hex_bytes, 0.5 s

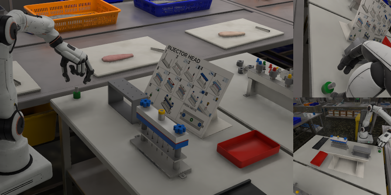R -300 861 1824, 0 100 0, 100 0 -4, 64, tips 21 24 176, 33 109 178, 9 109 178, -14 57 94, -30 56 85. Base. Camera 1811, 2 46 89, 100 -4 0

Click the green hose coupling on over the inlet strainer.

7FE7FE8F2800800800883800800800800800800800800800800800800800800800800800800
